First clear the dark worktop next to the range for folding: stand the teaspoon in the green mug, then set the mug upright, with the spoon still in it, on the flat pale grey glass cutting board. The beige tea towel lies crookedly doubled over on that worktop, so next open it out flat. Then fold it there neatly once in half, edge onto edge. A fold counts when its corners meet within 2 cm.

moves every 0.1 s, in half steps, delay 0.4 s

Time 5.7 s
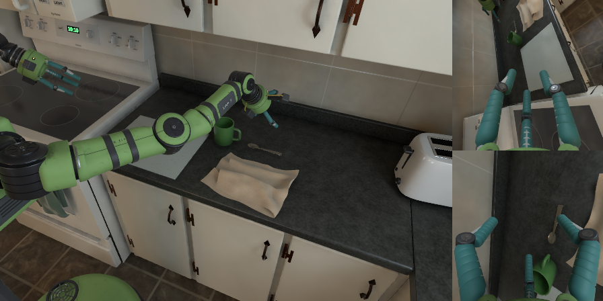C541 R541652471552575541536525410102e466617394 L379624462582557505477541412047e264579447

hold
hold
hold
R500502500 L500502500
R500510500e500512500 L500510500e500510500
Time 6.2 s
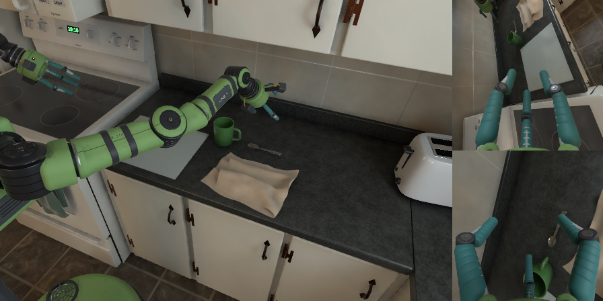C541 R541650473554573541543518412102e465616396 L379624462582557505477541412047e264579447

R500524500e500526500 L500524500e500524500
R500544500e500544500 L500542500e500540500
R500560500e500556500 L500558500e500552500
R500566500e499562498 L500566500e501558502
R500564500e500560500 L500564500e501558502
R500558500e500556500 L500558500e500556500
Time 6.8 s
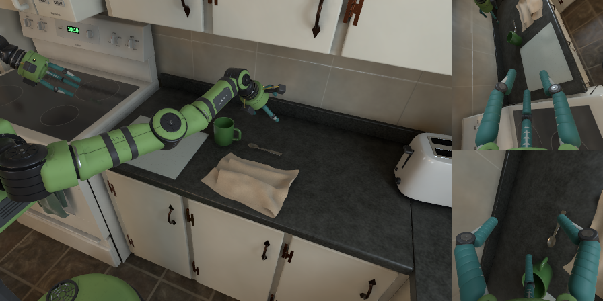C541 R541653473554573541543518411102e465619396 L379627462582557505477541412047e264582447

R500556500e500556500 L500558500e500556500
R500556500e500556500 L500556500e500556500
R500554500e500556500 L500556500e500556500
R500552500e500554500 L500554500e500554500
R500550500e500552500 L500550500e499554498
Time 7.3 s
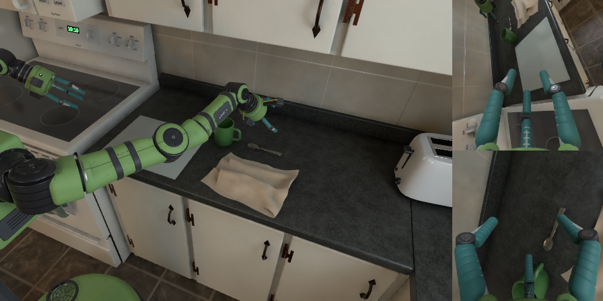C541 R541666473554573541543518411102e465631396 L379639462582557505477541412047e264593447

R500542500e500548500 L500540500e499554496
L500526500
hold
hold
hold
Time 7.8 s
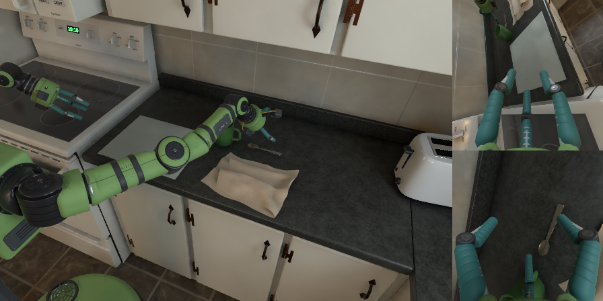C541 R541676473554573541543518411102e465641396 L379649462582558505477541412047e264604447

hold
hold
R499508503499500498460
R497516503499500498460
R492528507499500498460
R490538508500500500460
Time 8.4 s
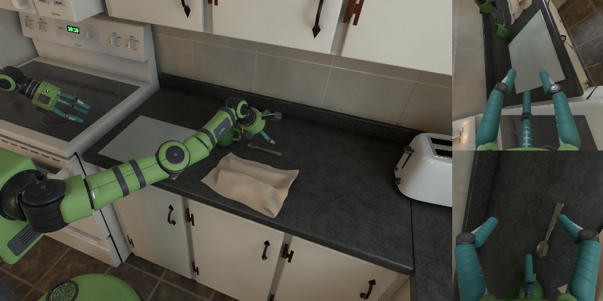C541 R541677473554573541543518411102e465643396 L379651462582557505477541412047e264606447

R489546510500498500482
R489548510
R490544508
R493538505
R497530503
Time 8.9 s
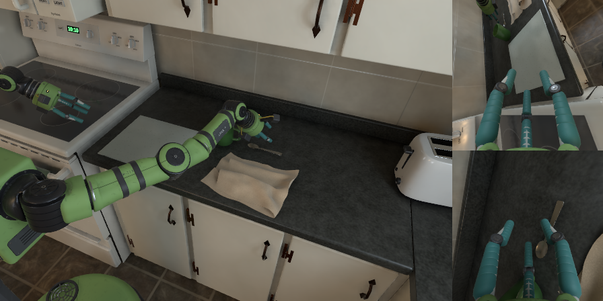C541 R540682474555573541543518411048e465646396 L379651462582557505477541412047e264606447

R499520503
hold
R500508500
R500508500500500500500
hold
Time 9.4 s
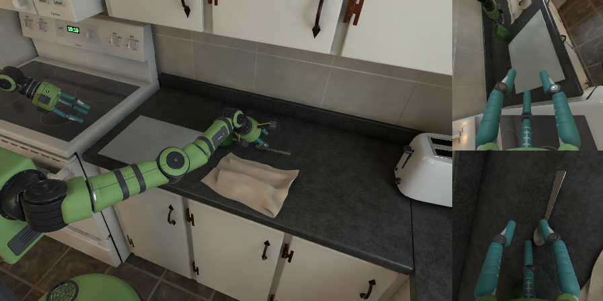C541 R538689475554573541544517412047e464649396 L379651462582557505477541412047e264606447

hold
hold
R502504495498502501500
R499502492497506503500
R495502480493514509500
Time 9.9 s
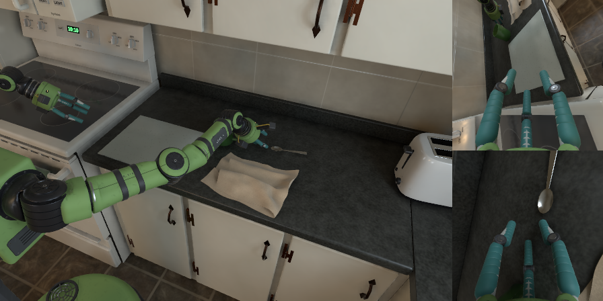C541 R538690475554573542544518412047e464650396 L378651461582557505477541412047e264606447

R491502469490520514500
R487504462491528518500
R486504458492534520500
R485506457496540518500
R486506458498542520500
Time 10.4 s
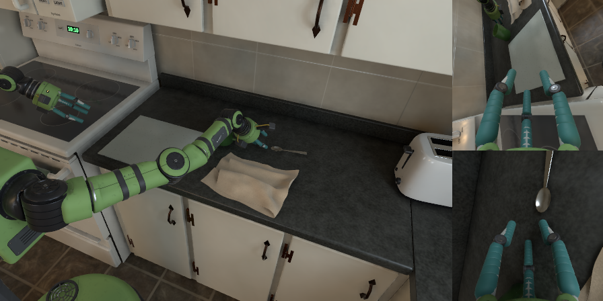C541 R537690474554575538538518409047e464649396 L379651462582557505477541412047e264606447

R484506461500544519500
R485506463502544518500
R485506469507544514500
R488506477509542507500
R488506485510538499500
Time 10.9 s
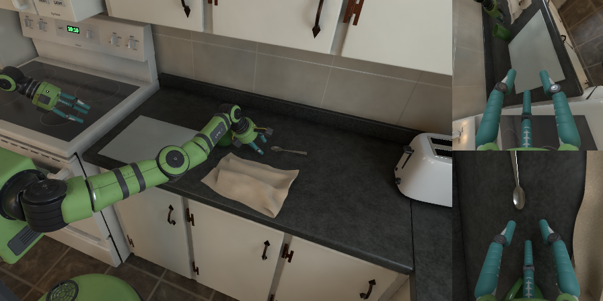C541 R534690466551583522512519403047e464648397 L379651462582557505477541412047e264606447

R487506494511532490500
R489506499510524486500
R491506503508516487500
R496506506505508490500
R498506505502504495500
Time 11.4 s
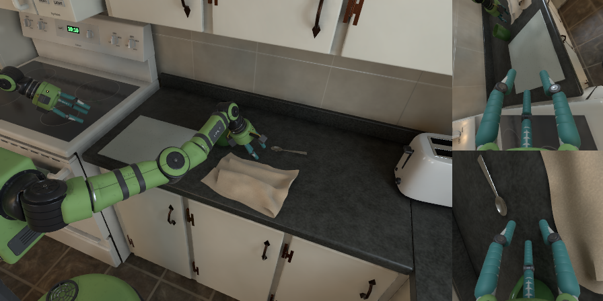C541 R532691462553584513484525405047e465650395 L379651462582557505477541412047e264606447

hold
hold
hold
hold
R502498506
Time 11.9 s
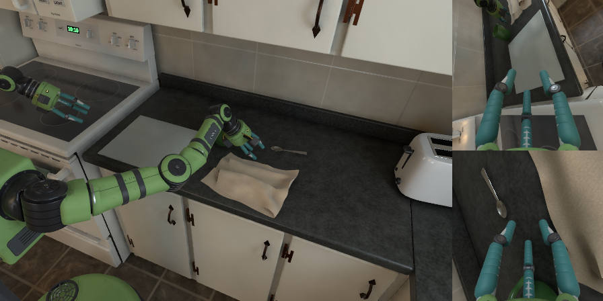C541 R531691462559580512479530407047e466653393 L378651461582557505477541412047e264606447

R506490506500498500500
R515478507499494498500
R525468506499490492500
R531468504497482486500
R537474504497474480500
R542484505497468478500
R544490506495464474500
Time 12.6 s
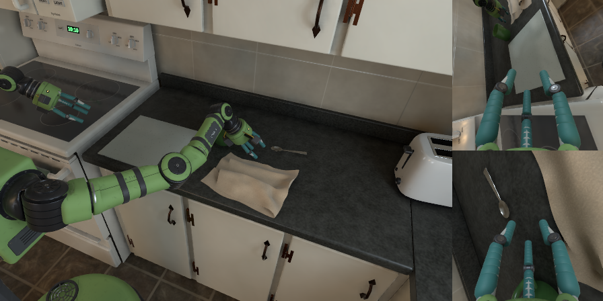C541 R533689463560579513481530406047e466651394 L379651462582558505477541412047e264606447

R546492505495462474500
R545490508495462472500
R544490506495462472500
R542492506497462472500
R544492506497462473500
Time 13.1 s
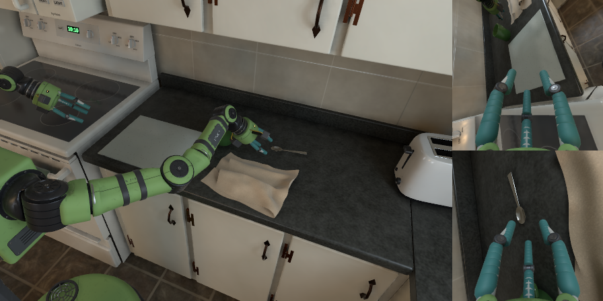C541 R540685464567570524505528404047e469652389 L379651462582557505477541412047e264606447

R544494506497462473500
R544496506495464474500
R541500507496468476500
R536510507498474482500
R530520507498482488500
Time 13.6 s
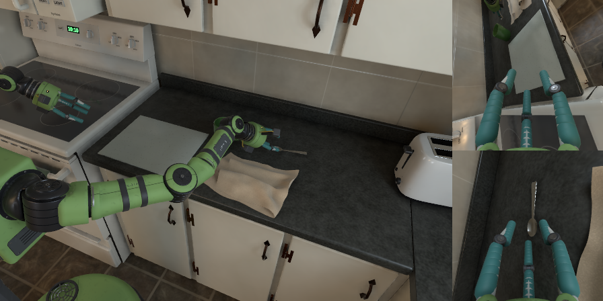C541 R549683465570559540534522409047e471654383 L379651462582557505477541412047e264606447

R521526505
R514526504
R506522504
R503516501
hold
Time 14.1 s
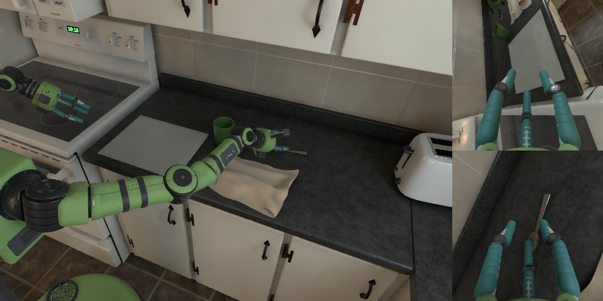C541 R556686466569551551551515415047e471654384 L379651462582557505477541412047e264606447

hold
hold
hold
hold
hold
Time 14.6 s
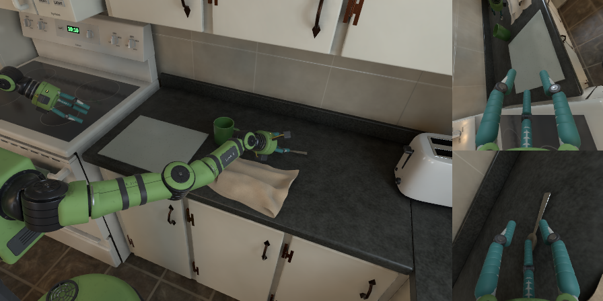C541 R557688467569550552552515416047e469654387 L378651462582557505477541412047e264606447

R502506493497500503500
R498506488492500507500
R495506479488502515500
R490506472484502520500
R486506465481500526500
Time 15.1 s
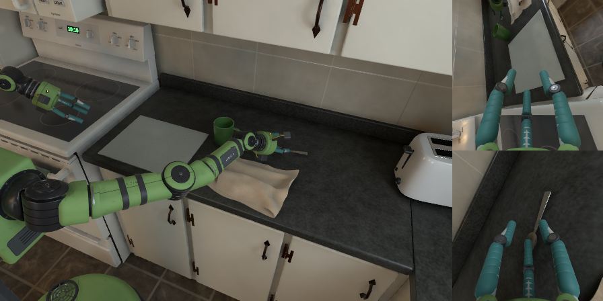C541 R557688467569551552552515416046e469654387 L378651462582557505477541412047e264606447

R483506464479500526500
R483506462481500526500
R486504465483500523500
R488498470487500517500
R490492478491500511500
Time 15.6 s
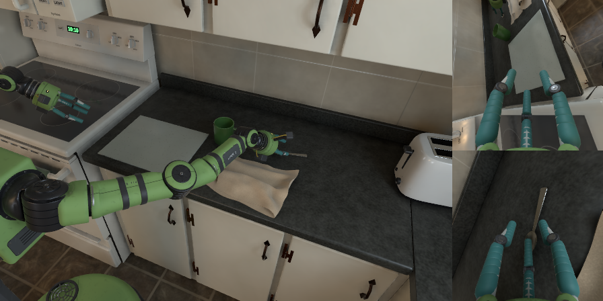C541 R555689461562564546550513414046e471651385 L379651462582557505477541412047e264606447

R494484487496504508500
R496478495502510506500
R497480503508518506500
R496486506510526505500
R494496508515534506500
